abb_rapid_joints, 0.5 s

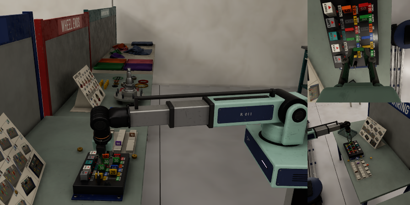R joints -9 88 124 125 -21 -92 104, 749 33 968, 0 -36 -93, -100 7 -3, 28. Torso joints 710. Base. Camera 556 1092 1578, 0 -95 -32, -100 -1 2
MoveAbsJ [-9.3,88.5,123.9,124.5,-20.7,-91.9,103.8], vmax, fine, tool0;
g_MoveTo 27.7;
Set_torso [709.7];
Set_base [0.0,0.0,0.0];

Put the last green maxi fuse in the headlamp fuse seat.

MoveAbsJ [-15.0,84.8,118.9,119.5,-28.9,-92.9,106.0], vmax, fine, tool0;
g_MoveTo 15.9;
